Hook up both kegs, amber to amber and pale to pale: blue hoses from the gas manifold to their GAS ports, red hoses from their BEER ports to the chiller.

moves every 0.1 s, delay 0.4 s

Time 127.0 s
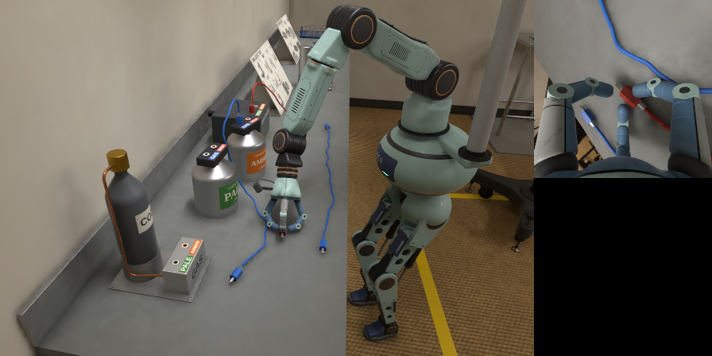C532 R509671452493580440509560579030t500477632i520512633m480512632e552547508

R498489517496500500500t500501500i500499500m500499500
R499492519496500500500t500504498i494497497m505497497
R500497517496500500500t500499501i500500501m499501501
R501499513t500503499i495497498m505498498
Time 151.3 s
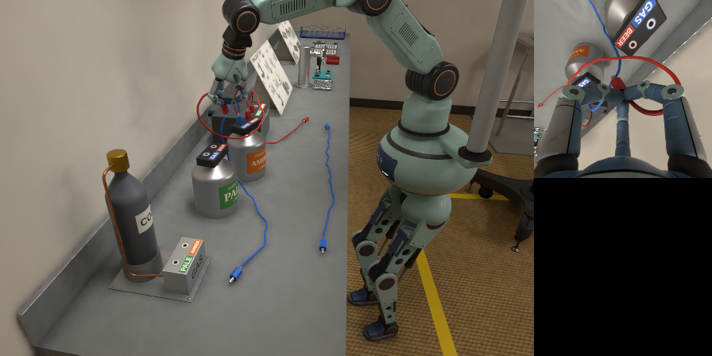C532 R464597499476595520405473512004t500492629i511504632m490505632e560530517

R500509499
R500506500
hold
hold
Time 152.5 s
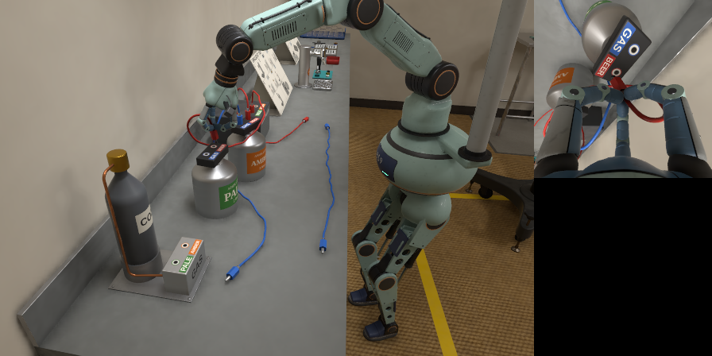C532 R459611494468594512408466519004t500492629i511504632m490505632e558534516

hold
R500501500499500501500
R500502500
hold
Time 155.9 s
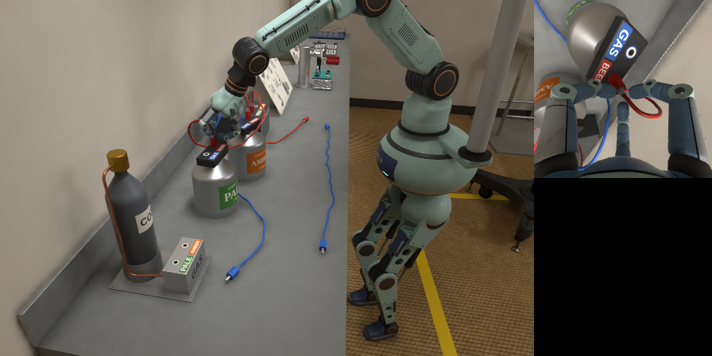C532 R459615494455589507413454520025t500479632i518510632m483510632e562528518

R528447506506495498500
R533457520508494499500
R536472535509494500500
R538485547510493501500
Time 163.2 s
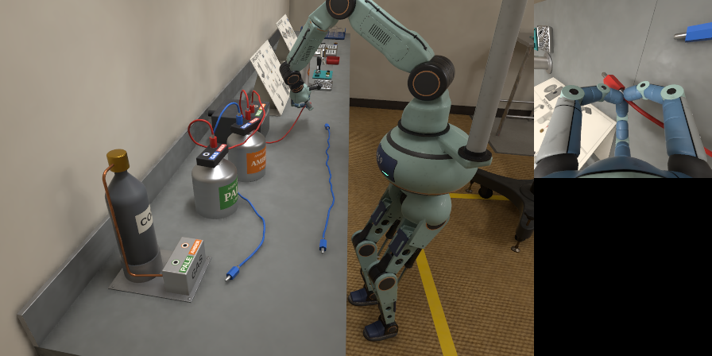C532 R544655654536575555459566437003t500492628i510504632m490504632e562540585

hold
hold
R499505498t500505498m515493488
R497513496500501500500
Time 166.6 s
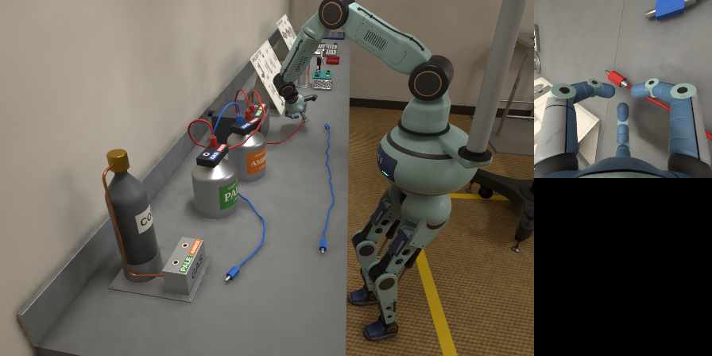C532 R539665646538576554456565439025t500479633i518510632m482510633e555547583

R504510507500493500500t500499500
R504510506500496500500m499501500
R503510504
R502507504
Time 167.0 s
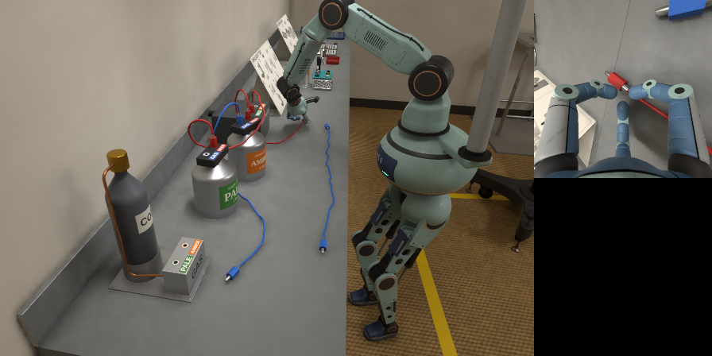C532 R541668649531576558464565434019t500482633i515509632m485508632e556548585

R503503506t500502500i497499500m502499500
R504503508t500505500i495498500m504499501
R504503508m504499501
R503504506t500500501i499500499m501500500
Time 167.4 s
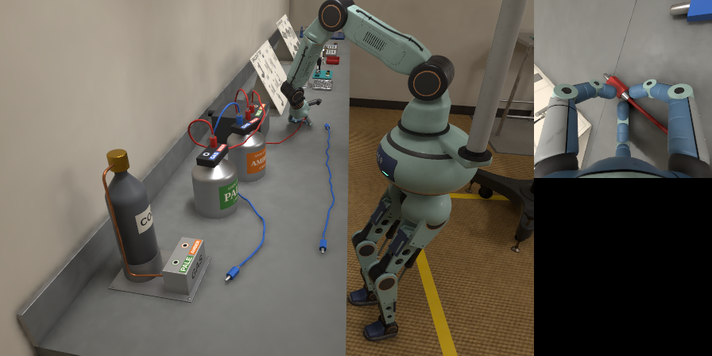C532 R542672651529576559467565432020t500482632i516509633m484509632e556550587

R502506503t500503498i495498496m504498497
R501507502
R501507502
R501503502t500503499
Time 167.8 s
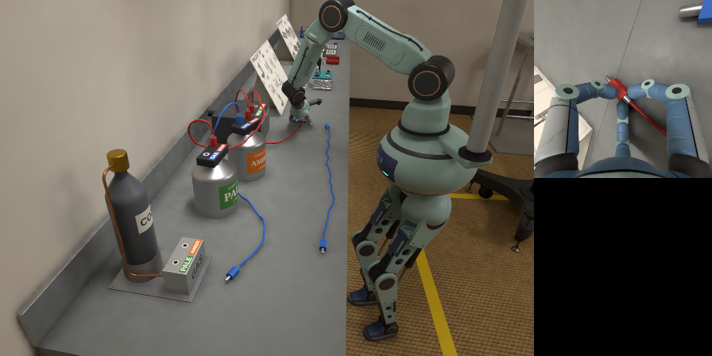C532 R543672653528576559467565432017t500483633i514507633m486508633e557550588

R501499502
R501494502
R500490501t500503499i495498497m505498497
R500485500i494497497m506498496
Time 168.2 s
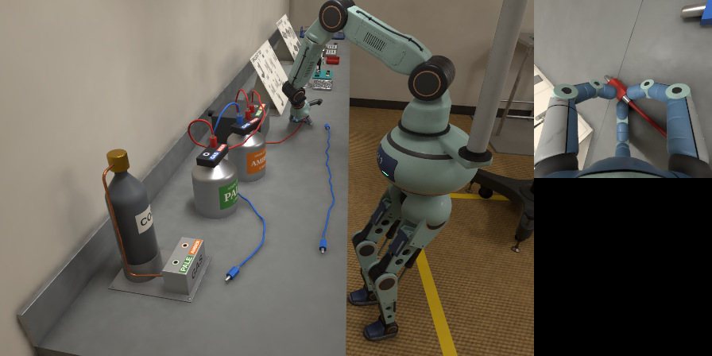C532 R543673654528576559467565432017t500482632i514507632m486507632e557551589

R500481500t500503499i494497496m507497496
R500478500i493497495m508497495
R500477500t500503498i492497495
R500478500t500504498i491496494m509496494
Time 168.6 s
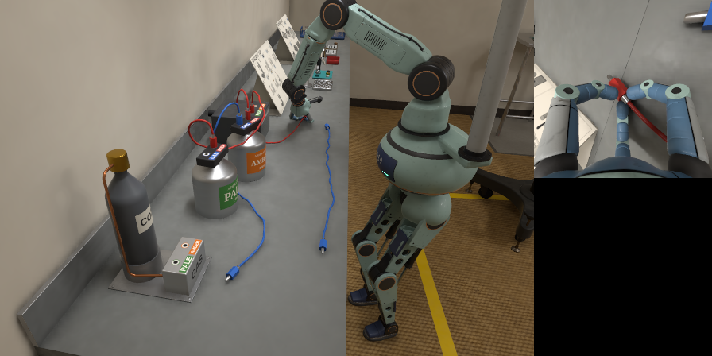C532 R544670654528576559467565432015t500484631i513507632m486507632e558549588

R500481500
R500487500t500504498i490496493m510496493
R500492501i489495492m511495492
R500496501t500505497i488495492m512495492
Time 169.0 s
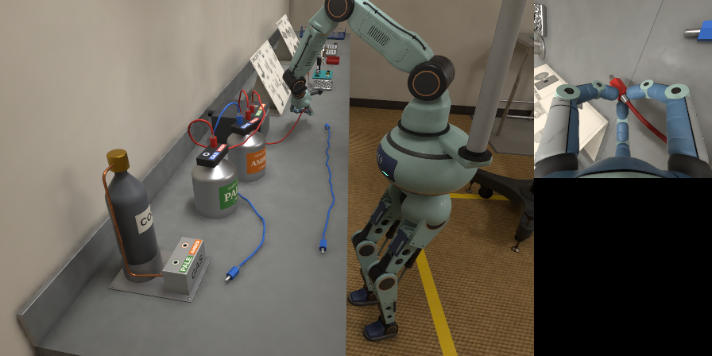C532 R543660654528576559467566432014t500485631i513507632m486507632e561542586

Ri488495491m513495491
Rt500506496i487494490m513494490
Ri486494490m514494490
Rt500506496m514494489
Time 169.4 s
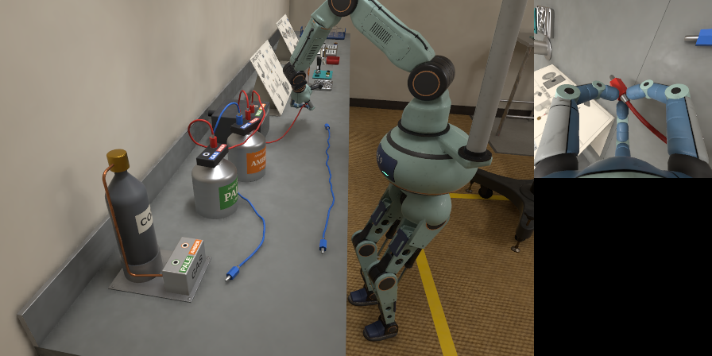C532 R544655654528576559467566432014t500485631i513506632m486507632e563538585

Rt500506497m515494489
hold
R500499499i485494489
R497493498499500501500
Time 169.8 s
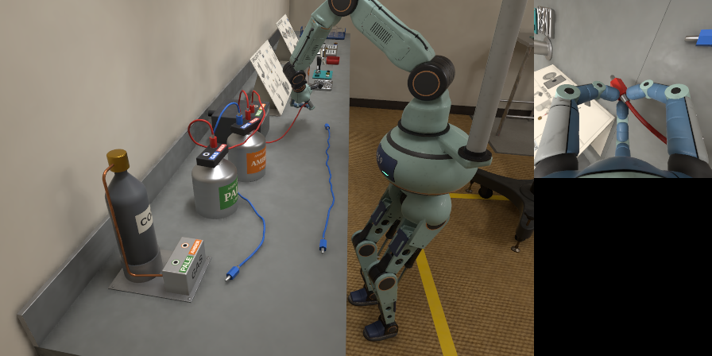C532 R544655654529576559467566432013t500486630i513506632m486507632e563538584

R494485497498500502500
R486479492495501505500
R476476485492501509500
R469476482490501512500
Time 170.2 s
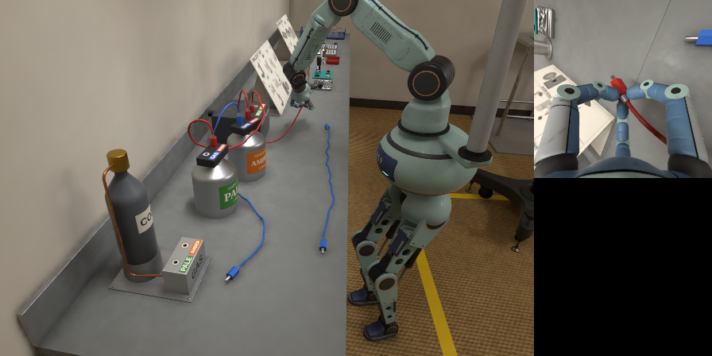C532 R543654654529576559467565432013t500486630i513507632m486507632e563537584

R466476480489502515500
R467478481488503515500t500505498m515494488
R467479481487502515500
R468480482485503514500
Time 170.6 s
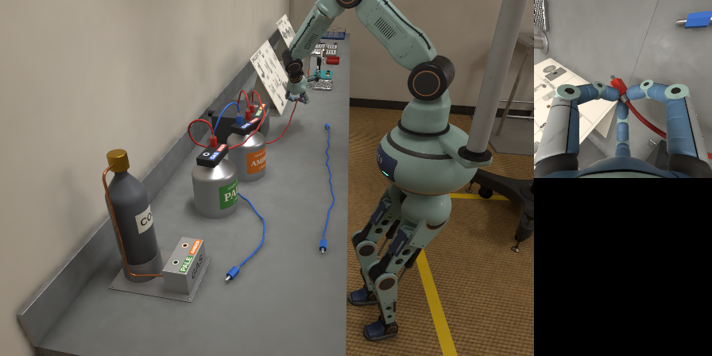C532 R535645649521583552460556427013t500486630i513507632m486507632e566531581

R470481483484503511500
R470481483483503509500
R470482483481504507500
R470483484480504504500
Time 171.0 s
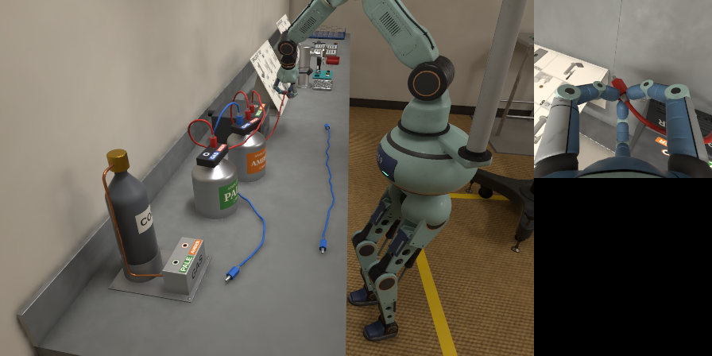C532 R521636640503593535448532421013t500486631i513507632m487507632e571524577

R471484485480503503500
R470484483480503502500
R469485482480503501500i485495488m514494490
R470492483482503501500
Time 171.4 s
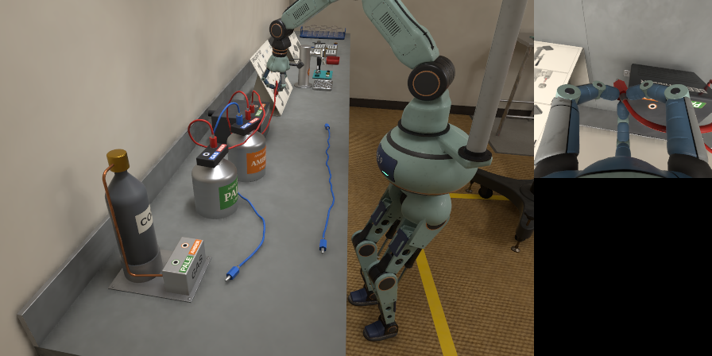C532 R506627631493600507440502420013t500485632i513507632m488508631e570526579

R474502485485503501500
R482510489489502501500
R491514495493501501500
R498513499496501501500t500509494i486492490m513492491
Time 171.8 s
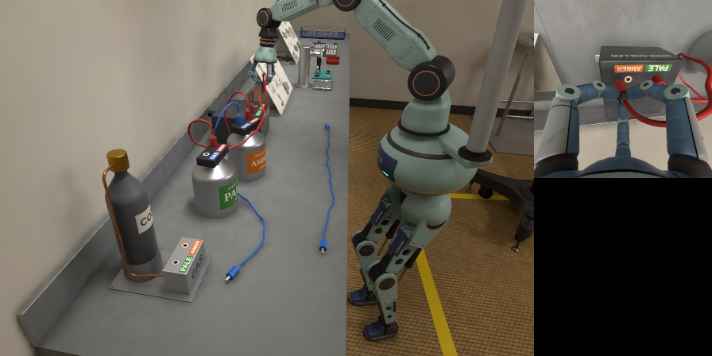C532 R494621623491598483437481424013t500485632i512507632m488508631e565534583

R500509500
R501506500
R500504500
R500502501
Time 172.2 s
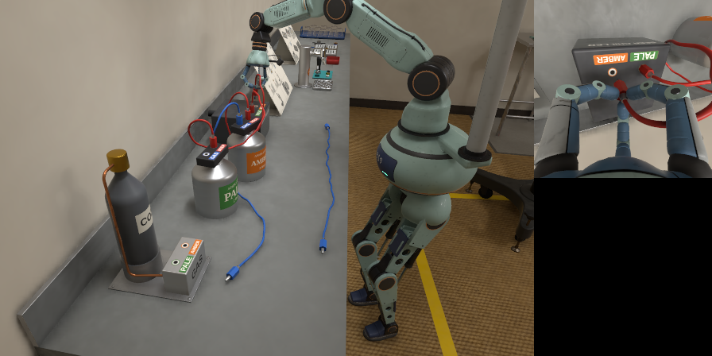C532 R487625619490595470436471429013t500485632i512507632m488508631e560544587

hold
hold
R500500500
hold
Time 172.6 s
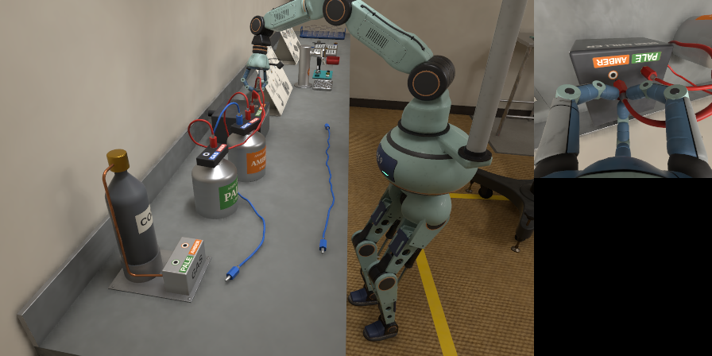C532 R487627619489594469435470430013t500485632i512507633m488507632e560545588

R500501499502500499500
R500503498504500498500
R500504498505500498500
R500504498505500498500
R500504498505500498500
R500505499504500498500
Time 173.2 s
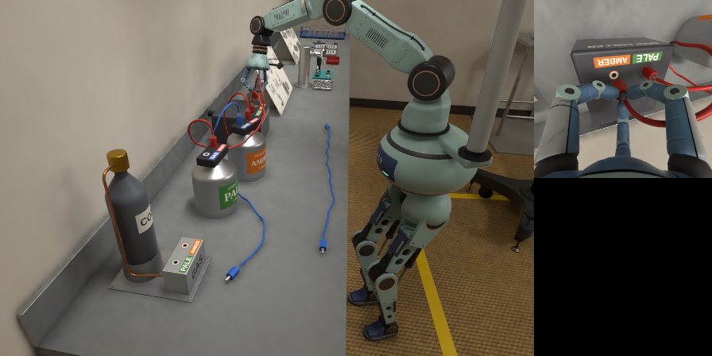C532 R487628619490595470435471430013t500485632i512507633m488507632e560545588

R500505500
R500505500
R500505500
R500505499
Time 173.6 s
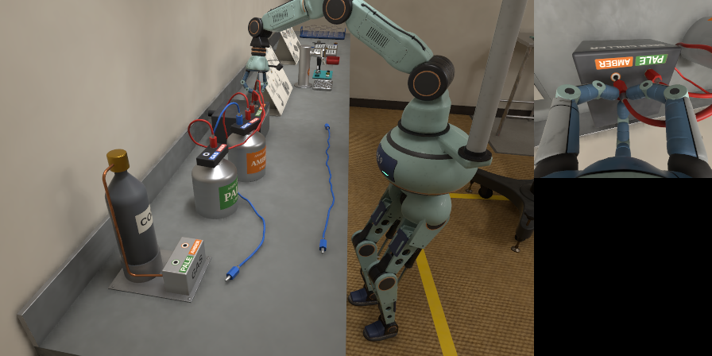C532 R487630619493597477434478428013t500485632i512507633m488507632e559544585

R500505499
R500505500
R500506500
R500508500
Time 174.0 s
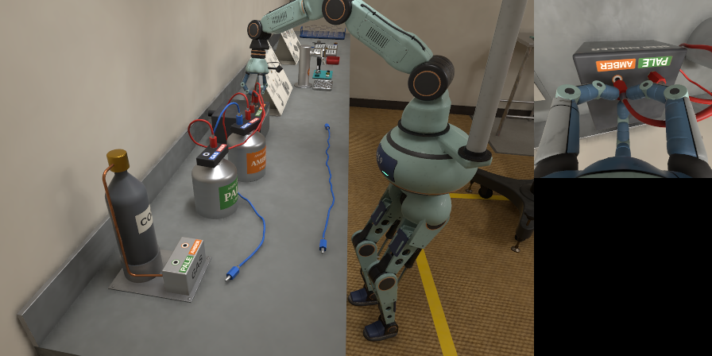C532 R487632619493598479434480427013t500485632i512507633m488507632e558544585

R500509500
R500508500
R500509500
R500511500
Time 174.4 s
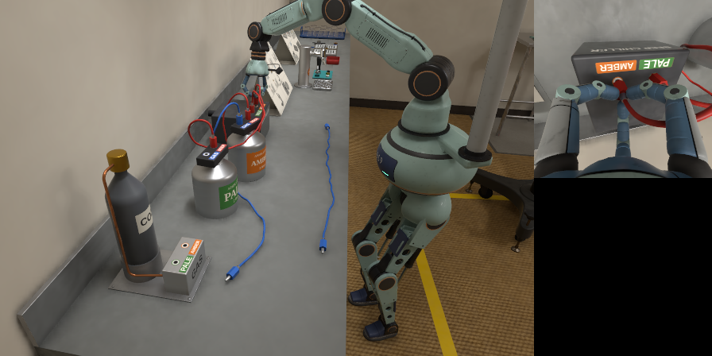C532 R487633619493598479434480427013t500485632i512507633m488508631e558545585

R500513500
R500514500
R500512500
hold
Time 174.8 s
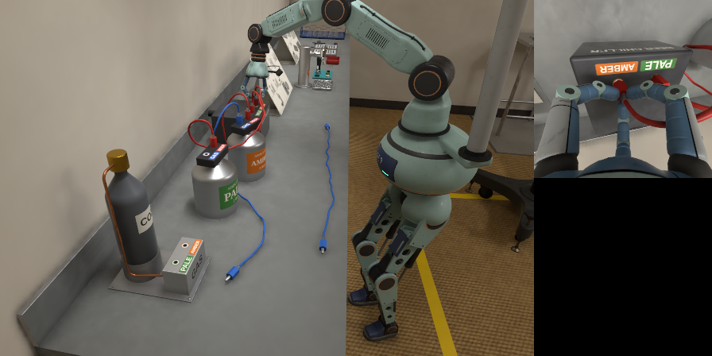C532 R487635619493598479434480427013t500486631i512507632m488508631e558545585

hold
hold
R500504500
R500498500500500500500t500504498i491495494m508494495
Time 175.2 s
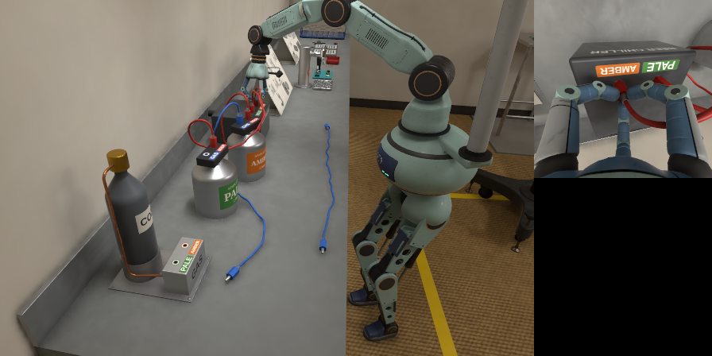C532 R488636619493598479434480427013t500486631i513508632m488508631e558546585

R500496500t500498501i500500499m500499500
R500495500t500494501i505503500m495502501
R500493500t500494501i506504500m494503501
R500493501i506503501
R502493503i503501501
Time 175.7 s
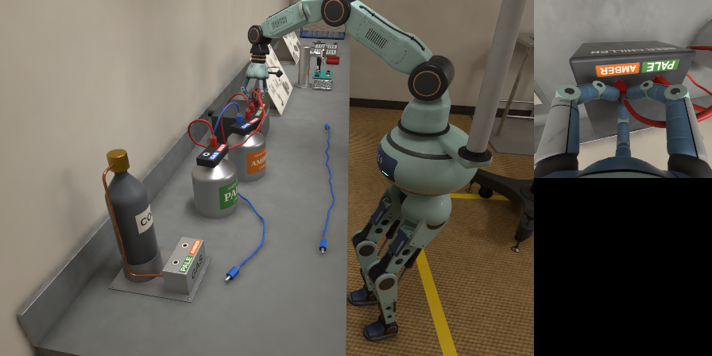C532 R488636619493598479434480427013t500485632i512507632m488508631e558545585

R505490506m499500500
R509477510
R512462512500501501500
R516451508498508501500
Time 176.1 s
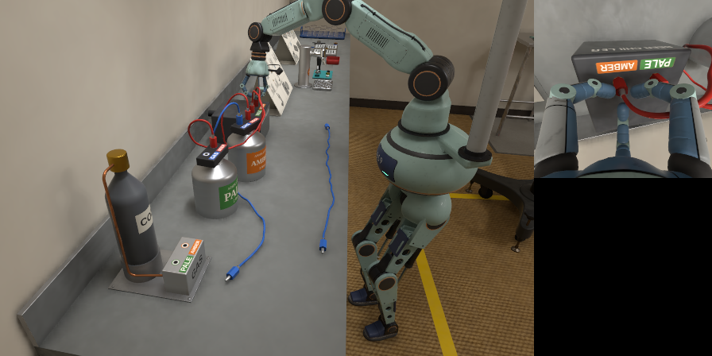C532 R487633619493598479434479427025t500480632i518510632m482510632e558544585

R520449501496516501500
R522459487494522502500
R522472472493524504500
R520486463493524506500
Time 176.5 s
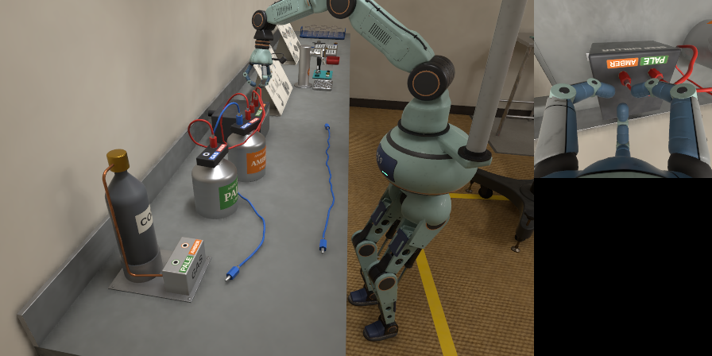C532 R492621623491597479433479429026t500479633i518510633m482510632e562539585

R519494459492524507500
R517499461490524506500
R516500462489524506500
R516501463488523506500
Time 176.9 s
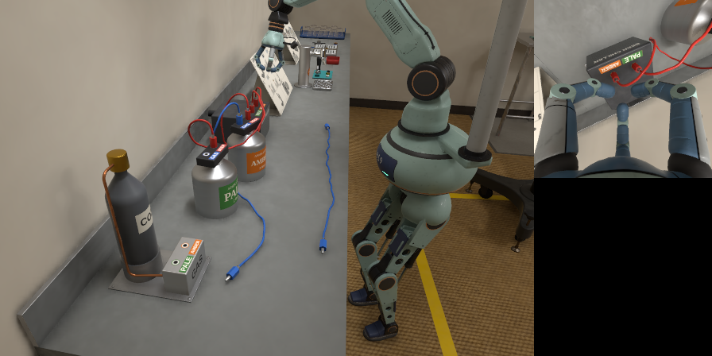C532 R501605615478595476415469457026t500479633i518510633m482510632e575522579

R517501462487522505500
R517502463486521503500
R515502464484521501500
R515502464483520498500
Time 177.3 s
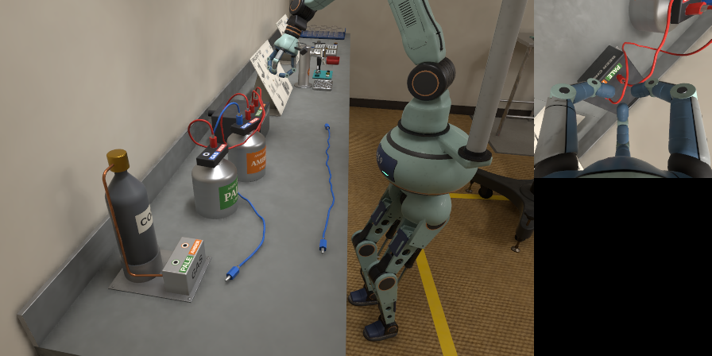C532 R508605595457586474411455500026t500479633i518510633m482510632e592507564

R515502464482519496500
R514502464482518494500
R513502465482516492500
R513502467482515489500
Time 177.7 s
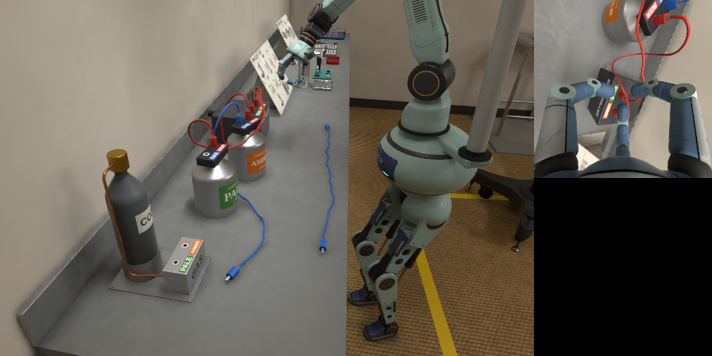C532 R514605581447580471417457534026t500479633i518510633m482510632e599502557

R513502467482515487500
R512501468483514485500
R511502468484513484500
R511502468484513482500
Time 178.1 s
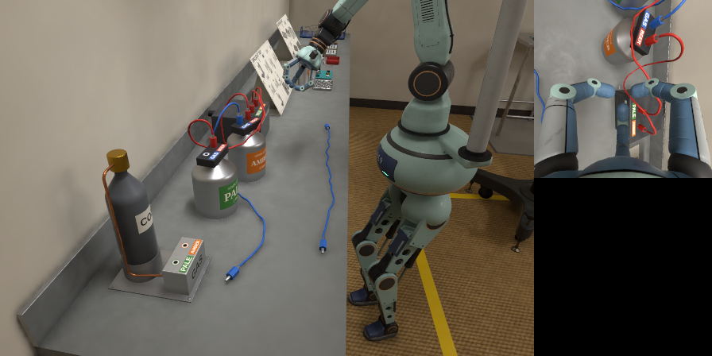C532 R520606565446577465427478565026t500479633i518510633m482510632e605500551

R511502469485513481500
R511503469486512481500
R512505468486512480500
R512506467487512479500
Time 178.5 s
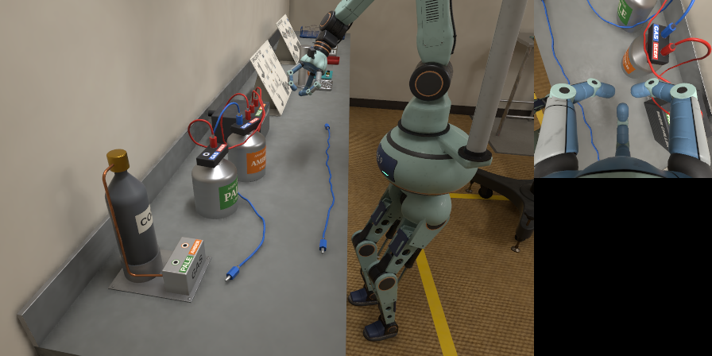C532 R526607551455578457442511580026t500479633i518510633m482510632e608499548

R512506466488512479500
R513507465489512480500
R514508464489512480500
R512508468491511483500
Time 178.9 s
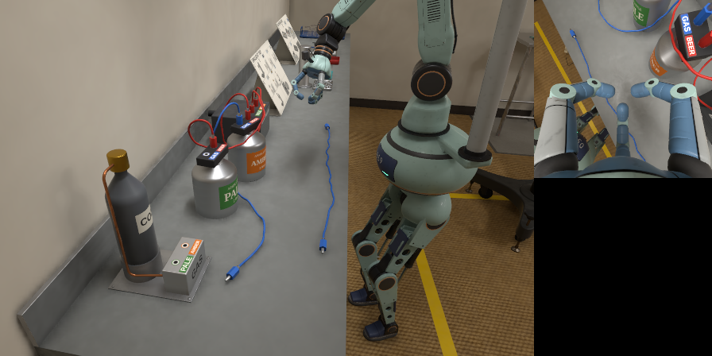C532 R532609537470580447466543584026t500479633i518510633m482510632e607499546

R510507473494509487500
R508505480496507492500
R506504486497505495500
R504502491498503497500
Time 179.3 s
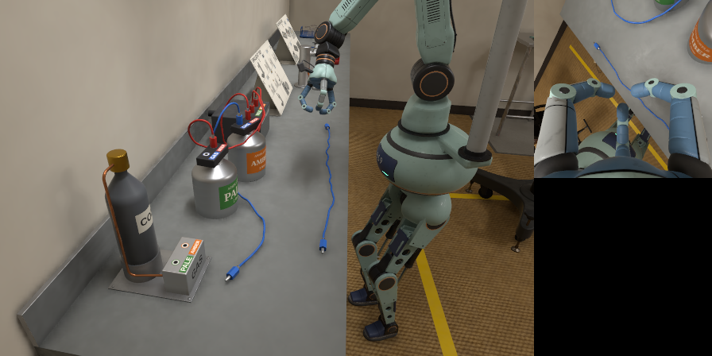C532 R538612521484578439497561579026t500479633i518510633m482510632e604499545

R502502494499502498500
R501501496499501499500
R501501497499500499500
hold
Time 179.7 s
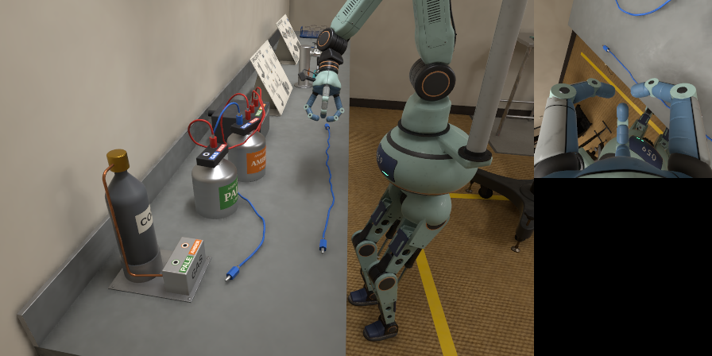C532 R541614513487576436512565575026t500479633i518510633m482510632e603500543

hold
hold
hold
B501503499
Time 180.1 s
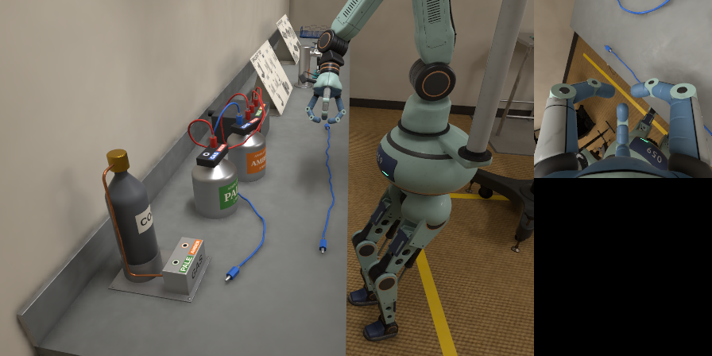C532 R542615511487575436514566574026t500479633i518510633m482510632e602500543

B502506497
B502509496
B503512495
B504514494
B505517492
B506520491
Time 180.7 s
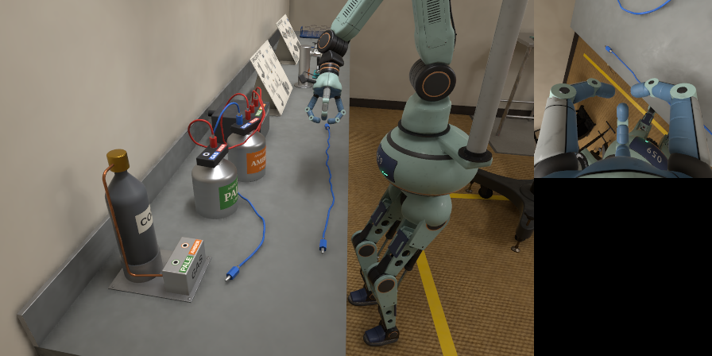C532 R541615510487575436515566574026t500479633i518510633m482510632e602500542

B507522490
B507525489
B508527488
B509529488
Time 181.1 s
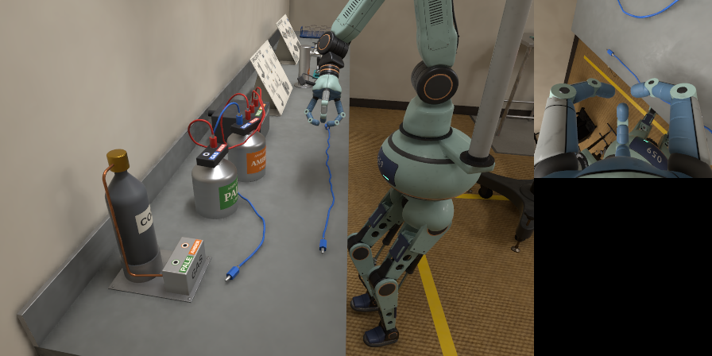C532 R540615505486575436516566574026t500479633i518510633m482510632e601500536

B509531487
B509532486
B510535484
B511536484
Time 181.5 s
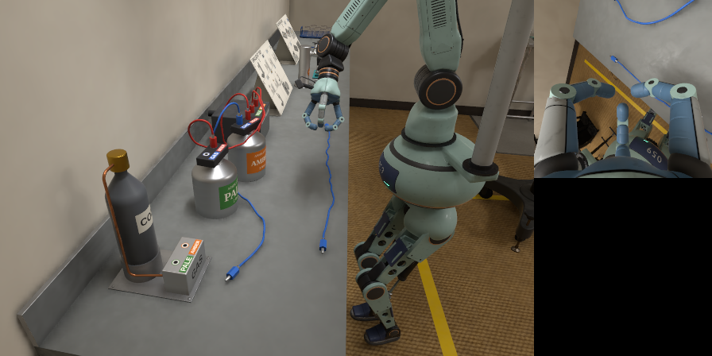C532 R537615497483575436519566573026t500479633i518510633m482510632e600500526

B511537484
B512537483
B512539482
B512539483
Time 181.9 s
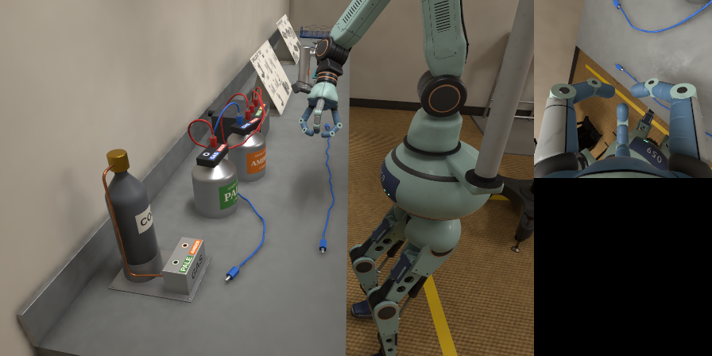C532 R533615486481575437522566572026t500479633i518510633m482510632e597500513

B512539483
B511539483
B511539483
B512538483
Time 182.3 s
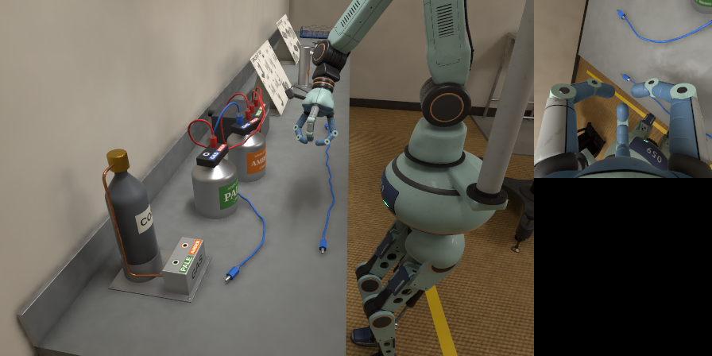C532 R527615474477575438526566571026t500479633i518510633m482510632e593500497

B512538483
B511538483
B510536484
B510535485
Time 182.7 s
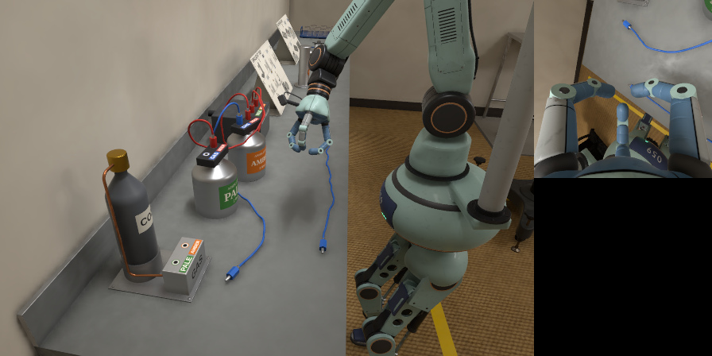C532 R521615461474575440529566570026t500479633i518510633m482510632e588500481

B510533486
B510532486
B509530486
B509529487
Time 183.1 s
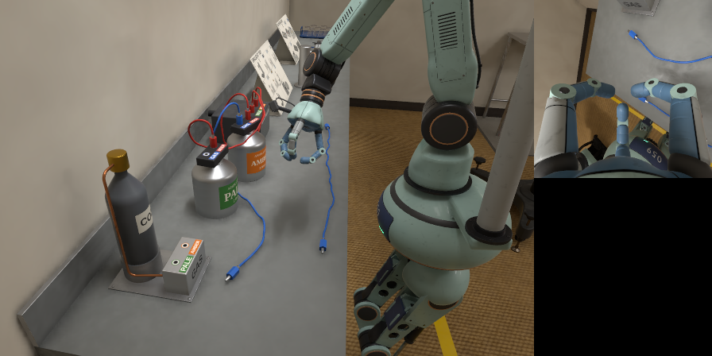C532 R515615449471575441533566568026t500479633i518510633m482510632e582500466

B508526488
B507523490
B506521491
B505519492
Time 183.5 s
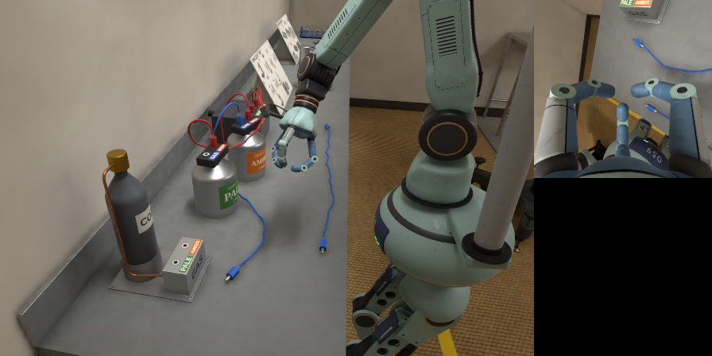C532 R509615440469575442536566567026t500479633i518510633m482510632e577500454

B504515493
B504513494
B503510496
B502507497
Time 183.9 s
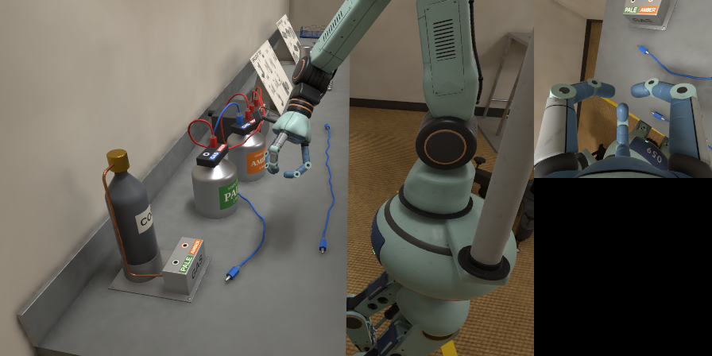C532 R504615434467575443538566565026t500479633i518510633m482510632e572500445

B501504498
hold
hold
R497498500
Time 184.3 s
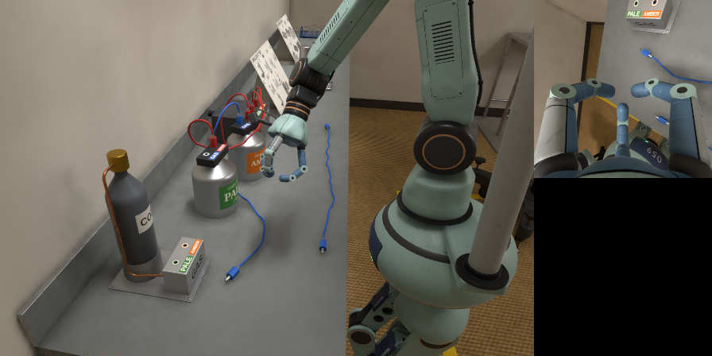C532 R502615430466575444539566565026t500479633i518510633m482510632e570500439

R493499499
R487516497500501502500
R482536497500501504500
R478551497500502505500
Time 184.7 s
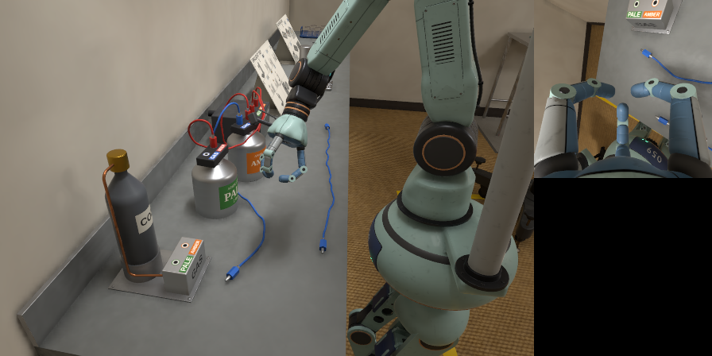C532 R501614430466575444539566565026t500479633i518510633m482510632e569500439

R477557497500502504500
R477560495500501500500
R478559494501500497500
R482550493501499496500
